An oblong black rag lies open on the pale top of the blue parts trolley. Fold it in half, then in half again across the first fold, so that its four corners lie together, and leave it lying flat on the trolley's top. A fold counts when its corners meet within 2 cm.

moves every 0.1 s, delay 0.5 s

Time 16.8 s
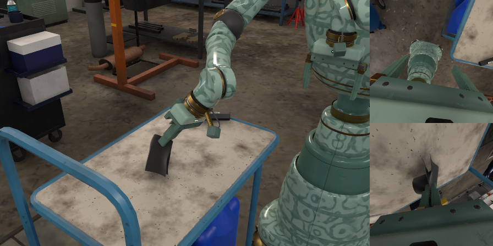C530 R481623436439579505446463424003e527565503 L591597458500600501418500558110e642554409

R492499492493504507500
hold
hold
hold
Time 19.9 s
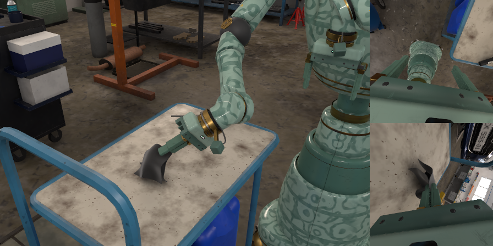C530 R482629432417555491455424453003e533570503 L591597458500600501418500558110e642554409

R500499500
hold
hold
R500499500
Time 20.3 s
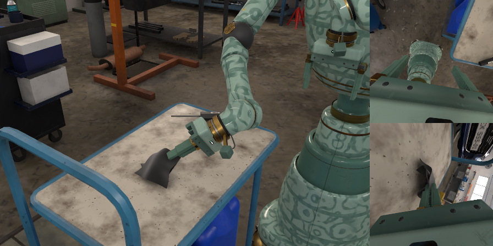C530 R486632433415552489457421456003e535574505 L591597458500600501418500558110e642554409

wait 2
R508507509499500501500
R516514516
R519515518499500501500
R517512516
R515510515502500499500
R514509514504500497500
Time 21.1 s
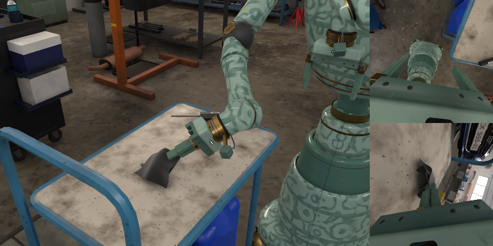C530 R486632433415552489457421456003e535574505 L591597458500600501418500558110e642554409

R514508514505500495500
R512506513506500494500
R508504508
R503501503502501498500
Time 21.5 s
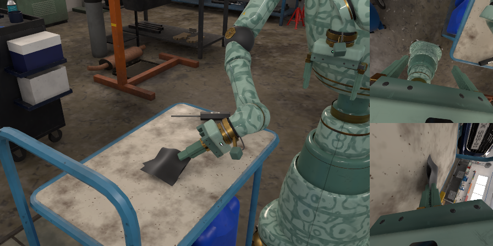C530 R494638441415551489458420457003e537578512 L591597458500600501418500558110e642554409

Re497498498
R500499500500500500500
hold
hold
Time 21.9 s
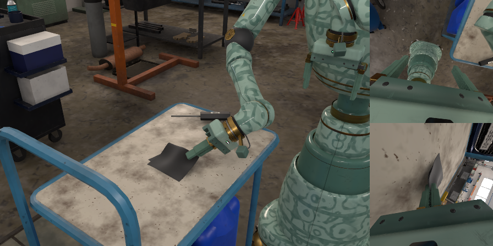C530 R499642446419558493452427451003e538580516 L591597458500600501418500558110e642554409

R494500509
R489500516
R491500513
hold
